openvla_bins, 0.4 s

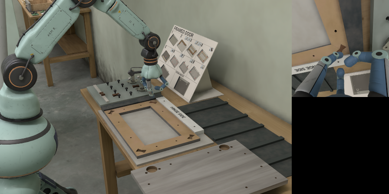R 31 -10 1607, 6 91 41, 37 -40 84, 9, tips 0 0 147, 17 9 108, -16 10 109. Base. Camera 699, -5 -91 -41

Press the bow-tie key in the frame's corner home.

129 136 132 128 128 128 17 128 128 128 128 128 128 128 128 128 128 128 128
